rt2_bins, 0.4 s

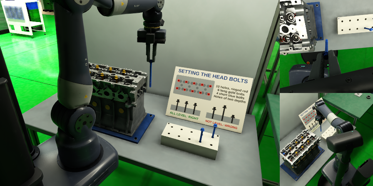R 443 -46 424, 1 -1 -100, 41 -91 1, 12. Base. Camera -267 -494 718, 71 51 -48, 58 -81 1

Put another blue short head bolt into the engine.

0 114 198 157 128 128 128 255 128 128 128
